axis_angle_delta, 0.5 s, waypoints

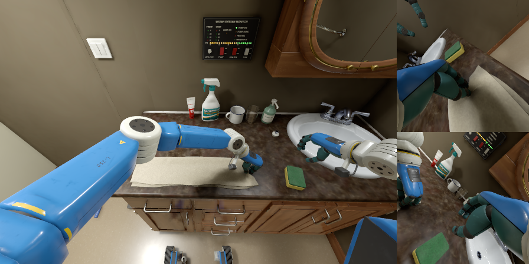R 468 -403 992, 21 5 -98, 96 19 21, 33, tips 15 23 124, 21 70 126, 4 71 125. L 479 -231 839, 0 0 -100, 4 100 0, 0, tips 15 -36 125, 21 -51 126, 2 -49 126. Base. Head 0 46. Camera 132 -3 1453, 70 0 -72, 0 -100 0

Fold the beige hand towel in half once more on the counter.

right position: 0.1 0.0 -0.1; rotation: -0.38 0.92 -0.07 0.1; gripper: 3.3; thumb: 0.0 -0.1 0.1; index: 0.0 0.0 0.0
left position: 0.2 2.5 5.1; rotation: -0.78 0.59 0.20 0.3; thumb: 0.5 -3.6 -1.7; index: -0.3 2.5 -1.3; middle: 0.3 1.1 -0.6
base: 0.0 0.0 0.0
